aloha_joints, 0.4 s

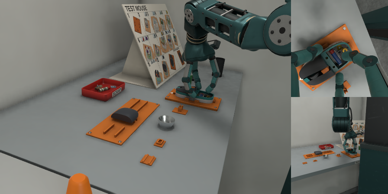R joints 62 -1 101 -25 -76 -160, 154 -296 44, -27 14 -95, -4 99 15, 55, tips 0 -46 152, 12 7 152, -40 23 152. Torso joints 813. Base. Camera 408 441 307, -9 -92 -38, -99 7 8
[1.090, -0.025, 1.765, -0.436, -1.328, -2.800, 0.37, 0.000, -0.046, 0.152, 0.012, 0.007, 0.152, -0.040, 0.023, 0.152, 0.813, 0.000, 0.000, 0.000]

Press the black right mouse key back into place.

[1.085, -0.021, 1.747, -0.439, -1.316, -2.790, 0.37, 0.000, -0.046, 0.152, 0.013, 0.007, 0.152, -0.040, 0.023, 0.152, 0.813, 0.000, 0.000, 0.000]
